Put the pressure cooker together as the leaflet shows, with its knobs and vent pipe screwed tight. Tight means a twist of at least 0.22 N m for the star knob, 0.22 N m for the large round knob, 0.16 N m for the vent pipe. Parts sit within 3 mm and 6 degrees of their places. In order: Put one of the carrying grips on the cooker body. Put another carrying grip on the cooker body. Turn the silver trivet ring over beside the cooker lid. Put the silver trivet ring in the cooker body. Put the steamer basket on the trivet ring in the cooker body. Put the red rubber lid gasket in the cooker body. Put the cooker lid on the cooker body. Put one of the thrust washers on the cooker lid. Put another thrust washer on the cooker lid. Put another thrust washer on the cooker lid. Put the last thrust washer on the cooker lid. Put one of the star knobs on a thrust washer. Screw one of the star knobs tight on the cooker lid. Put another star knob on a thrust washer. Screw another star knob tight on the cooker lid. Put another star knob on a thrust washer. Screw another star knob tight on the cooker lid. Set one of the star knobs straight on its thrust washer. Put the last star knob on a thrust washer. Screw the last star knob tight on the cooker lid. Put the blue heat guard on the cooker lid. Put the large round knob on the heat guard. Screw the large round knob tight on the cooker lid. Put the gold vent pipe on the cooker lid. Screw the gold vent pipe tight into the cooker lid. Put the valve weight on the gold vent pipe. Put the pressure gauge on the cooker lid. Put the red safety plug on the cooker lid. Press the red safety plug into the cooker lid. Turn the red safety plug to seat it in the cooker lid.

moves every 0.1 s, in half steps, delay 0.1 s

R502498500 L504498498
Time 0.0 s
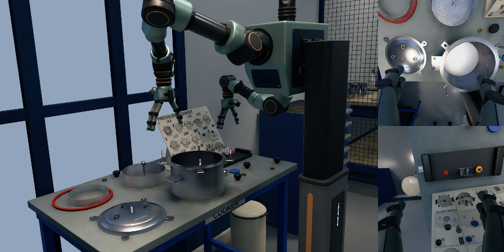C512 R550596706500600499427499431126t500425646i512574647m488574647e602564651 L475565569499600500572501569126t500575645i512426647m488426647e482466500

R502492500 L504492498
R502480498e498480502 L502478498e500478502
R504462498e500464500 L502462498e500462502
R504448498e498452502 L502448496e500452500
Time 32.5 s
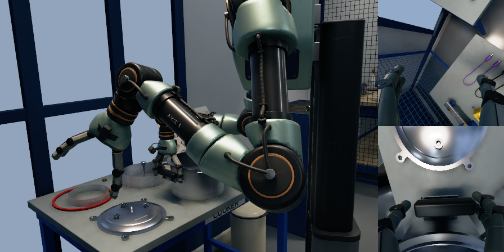C512 R477614556498600500429499571110t500436645i512563646m488563646e554561538 L444562423443581514579558481126t500575645i512426647m488426647e533551373

R502486500
R502476500
R502466500
R502466500
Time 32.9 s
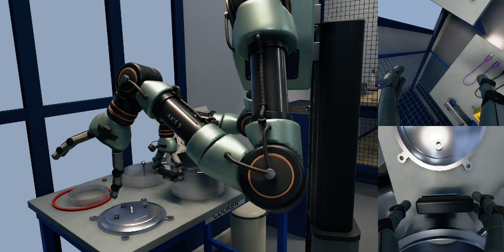C512 R477611556498600500429499571110t500436645i512563646m488563646e554560538 L444562423443581514579558481126t500575645i512426647m488426647e533551373

R504474500
R502486500
R502494500
hold
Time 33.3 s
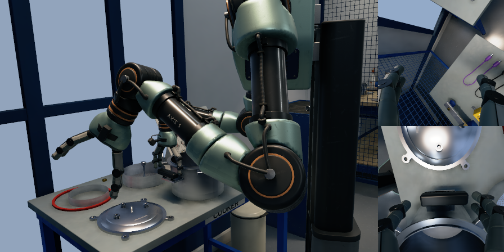C512 R477606556498600500429499571110t500436645i512563646m488563646e553560539 L444562423443581514579558481126t500575645i512426647m488426647e533551373

hold
R498510502
R495520506
R495520506
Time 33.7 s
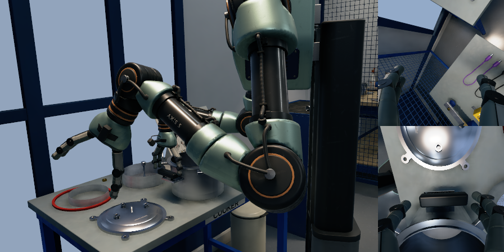C512 R477607556498600500429499571110t500436645i512563646m488563646e553560539 L444562423443581514579558481126t500575645i512426647m488426647e533551373

R500516502500500500500
hold
R502502500
R502498500500500500500
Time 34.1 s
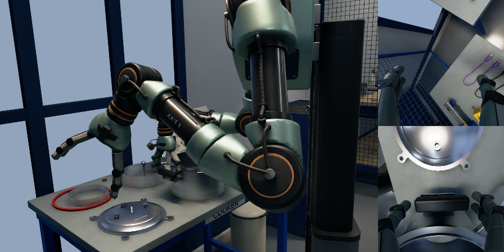C512 R476610557498600500429499571110t500436645i512563646m488563646e553560539 L444562423443581514579558481126t500575645i512426647m488426647e533551373

hold
Rt500504500i500495500m500495500
Rt500512500i500487500m500487500
Ri500487500m500487500
Rt500508500i500488500m500488500
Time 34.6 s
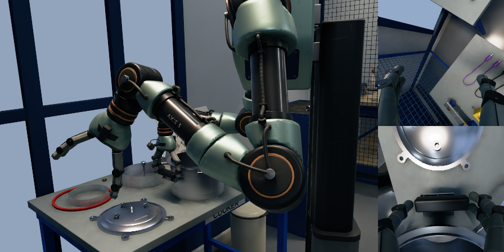C512 R476610557498600500429499571095t500443645i512555646m488555646e552560539 L444562423443581514579558481126t500575645i512426647m488426647e533551373

Rt500498501i500497501m500497501
Rt500509502i500491501m500491501
Rt500521501i500485500m500485500
Rt500526500i500482500m500482500
